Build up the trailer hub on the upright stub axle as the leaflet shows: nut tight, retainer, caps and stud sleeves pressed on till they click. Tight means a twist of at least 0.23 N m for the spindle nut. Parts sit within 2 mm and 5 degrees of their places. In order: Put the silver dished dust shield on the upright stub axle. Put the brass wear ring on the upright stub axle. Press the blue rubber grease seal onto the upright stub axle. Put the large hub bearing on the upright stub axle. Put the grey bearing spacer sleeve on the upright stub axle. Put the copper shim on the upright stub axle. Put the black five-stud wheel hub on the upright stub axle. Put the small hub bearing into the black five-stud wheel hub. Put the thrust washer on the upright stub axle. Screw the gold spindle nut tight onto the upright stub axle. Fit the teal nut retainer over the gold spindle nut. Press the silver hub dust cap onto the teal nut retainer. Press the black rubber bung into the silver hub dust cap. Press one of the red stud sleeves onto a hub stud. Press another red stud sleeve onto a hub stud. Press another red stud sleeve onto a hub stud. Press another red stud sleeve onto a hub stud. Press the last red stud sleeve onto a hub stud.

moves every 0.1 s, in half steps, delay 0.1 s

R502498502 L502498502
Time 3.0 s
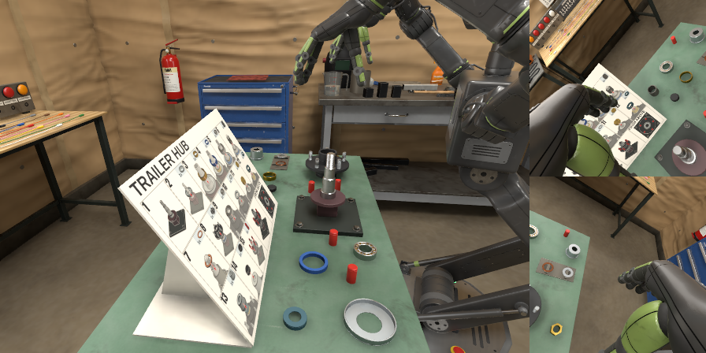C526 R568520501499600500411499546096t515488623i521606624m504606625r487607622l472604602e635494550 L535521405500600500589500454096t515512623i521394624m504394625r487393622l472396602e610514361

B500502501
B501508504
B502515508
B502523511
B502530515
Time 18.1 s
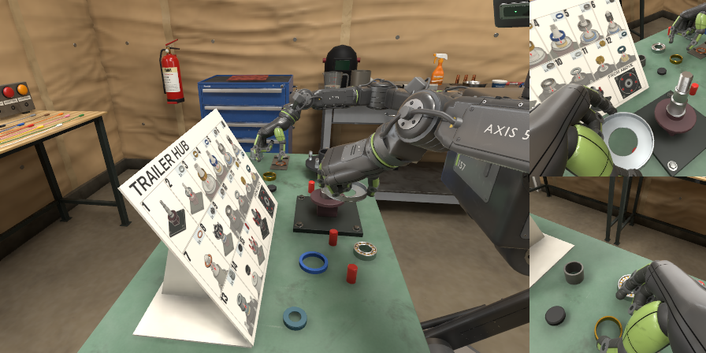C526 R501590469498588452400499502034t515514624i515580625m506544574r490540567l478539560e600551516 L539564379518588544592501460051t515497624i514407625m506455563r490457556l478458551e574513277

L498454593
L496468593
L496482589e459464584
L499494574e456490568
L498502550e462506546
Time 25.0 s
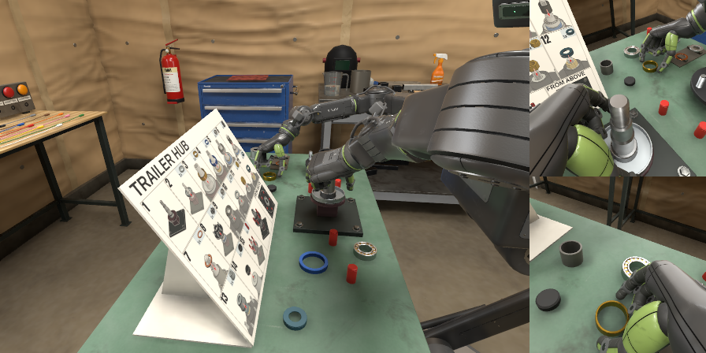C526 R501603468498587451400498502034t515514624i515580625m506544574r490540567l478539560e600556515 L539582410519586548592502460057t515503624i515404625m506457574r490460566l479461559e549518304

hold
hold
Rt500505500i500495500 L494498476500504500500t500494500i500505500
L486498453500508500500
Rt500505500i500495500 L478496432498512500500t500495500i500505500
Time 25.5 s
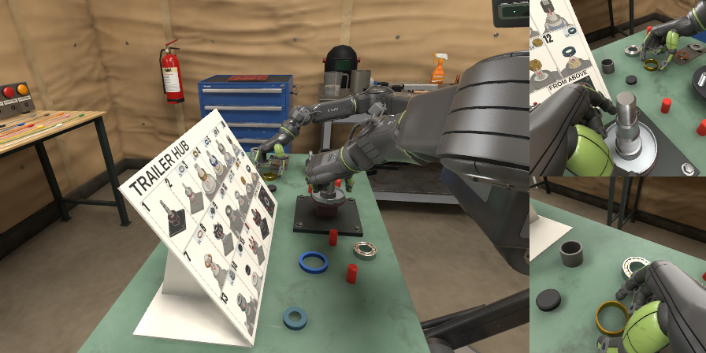C526 R501603468498587451400498502029t515517624i515577625m506544574r490540567l478539560e600556515 L537582405521586547591502458051t515498624i515408625m506457574r490460566l479461559e551517299

Rt500504500i500496500 L473498418498514500500t500499500i500501500e550492433
Rt500504500i500495500 L470498414498514502500t500494500i500506500m500500499r500500499e552498435
Rt500501500i501499500r500500499 L470498414498514502500t500497500i500503500m500499500r500500501e549508441
Rt500505499i501495499m500500498r500500498l501500499 L470502414498514502500t500495500i500505500m500500499r500500499e543532438
R502496498t500510498i501490498m500500497r500500497l501500497 L470508414498516502500t500501500i499500500m500500501r500500501e536558436
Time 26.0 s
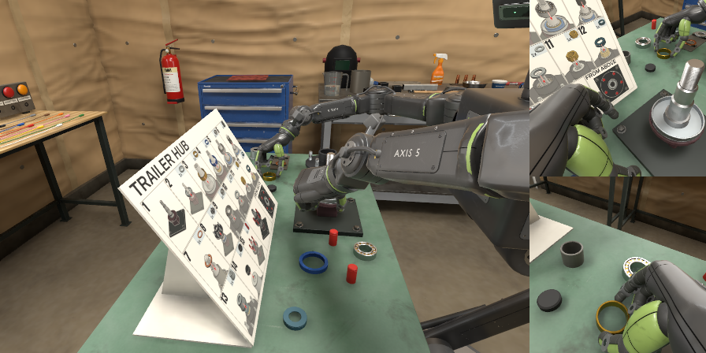C526 R501603468498587451400498502026t515519625i515575625m506544574r490540566l479539560e600556515 L529583382525587543585502447043t515493624i515413625m506456574r490460566l479461559e565519280

R504484496t501511498i501489498m500500497r500500497 L475522418496516500500t500501500i500499500e530556449
R505466493t501512498i501489498m500500497r500500497l501500497 L479536426496516500500e523540466
R514448481m500500497r500500497 L486540451498512502500e511518485
R527436461500498502500m500500497r500500497l500500498 L494538476e500506498
R537432446500494500500t501511498m500500497r500500497l500500498 L499524490e496496504
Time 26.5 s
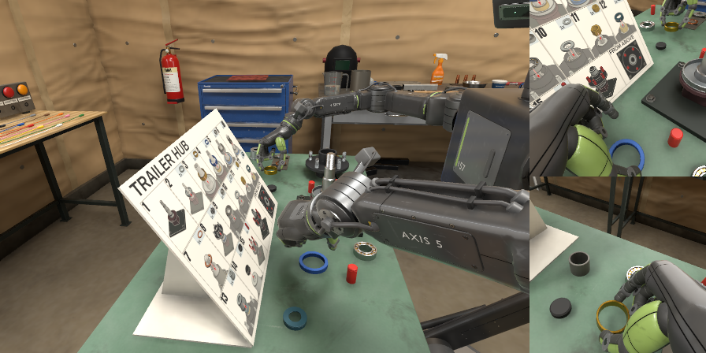C526 R504593463497588452400498501024t515520624i515574625m506544569r490540561l479539555e601552516 L523592366529587539578502438044t515494624i515412625m506456575r490460566l479461559e570529272

R542432436500494500500 Le498496502
R546430430500494500500m500500497r500501497l500501498
R546430430500494500500
R546432430500494498500m500500497l500501498
R546434430500494498500m500501498r499501498
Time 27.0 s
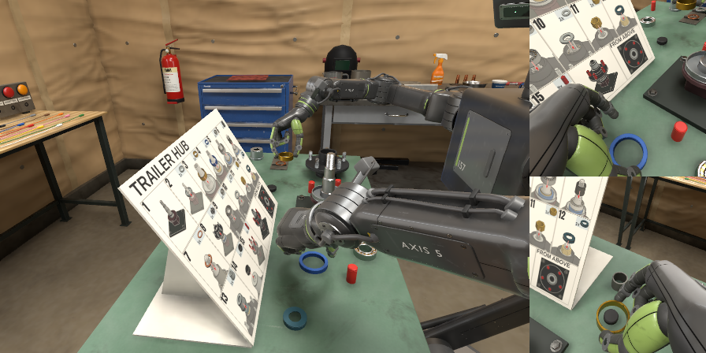C526 R516574445500588452400498496024t515520624i515574625m506544565r491541558l479540552e601546516 L523593366529587539578502438044t515494624i515412625m506456575r490460566l479461559e569528273

R546432430500494500500e483466489
R546434430500494500500e481462488
R550440427m500500499r500502499l500501499
R551448423500494500500
R549464423500494500500
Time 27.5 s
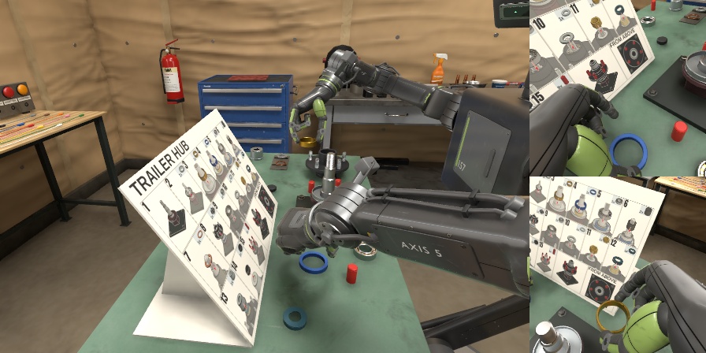C526 R529558424502588452400497491024t515520624i515574625m506545563r490543556l478542551e595536512 L523593366529587539578502438044t515494624i515412625m506456575r490460566l479461559e569528273

R548482427500496500500
R539494442500496500500
R529502461
R516504480
hold
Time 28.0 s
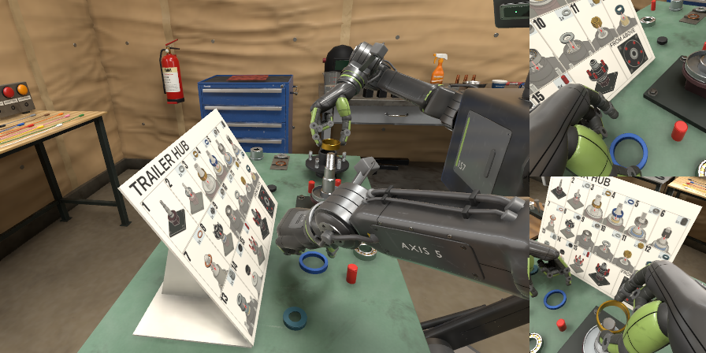C526 R538556410503588452401497489024t515520624i515574625m506545563r490543556l478542551e589532507 L523593366529587539578502438044t515494624i515412625m506456575r490460566l479461559e569528273

R502498502
hold
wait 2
L502498502
R502500504 L502498504
hold
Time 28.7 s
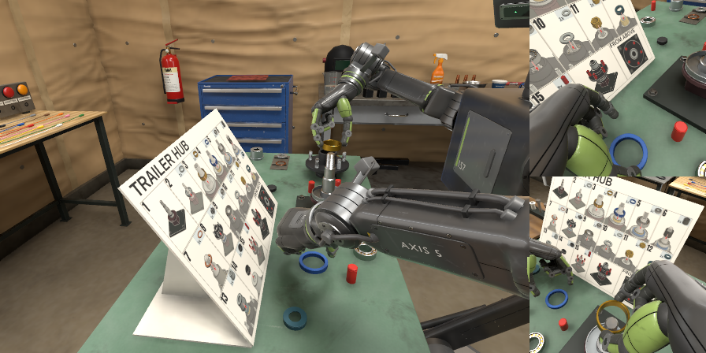C526 R538556411503588452401498489024t515520624i515574625m506545563r490543556l478542551e589532508 L523593366529587539578502438044t515494624i515412625m506456575r490460566l479461559e569528273

hold
hold
R502514498
R502532498
R502554498t502511498e501520506
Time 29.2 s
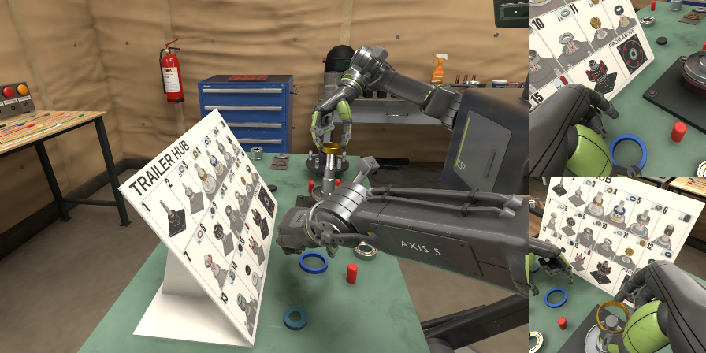C526 R538560411503588452401498489024t515520624i515574625m506545563r490543556l478542551e589534508 L523593366529587539578502438044t515494624i515412625m506456575r490460566l479461559e569528273

R504570500e501528506
R504576502e501536508
R502574502e498538504
R502562500e498532504
R502544500
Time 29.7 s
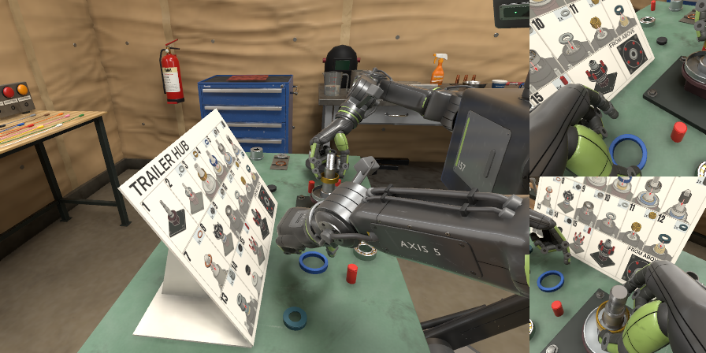C526 R538580410503588452401498488024t516520624i515574625m506545563r490543556l478542551e588543509 L523593366529587539578502438044t515494624i515412625m506456575r490460566l479461559e569528273

R504522502
hold
R502498500
hold
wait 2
R502500502
